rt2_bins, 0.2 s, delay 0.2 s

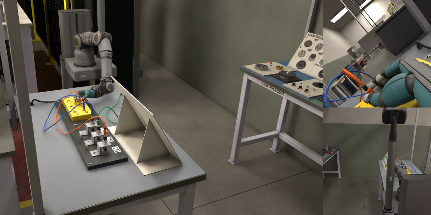R 633 -180 962, 87 -50 -4, -50 -87 1, 7, tips 14 27 105, 18 47 106, 3 47 105. Base. Camera 2237 -547 1702, -80 42 -43, 45 89 5

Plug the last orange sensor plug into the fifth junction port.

0 127 128 128 130 133 128 255 128 128 128 128 128 128 128 128 128 128 128 128
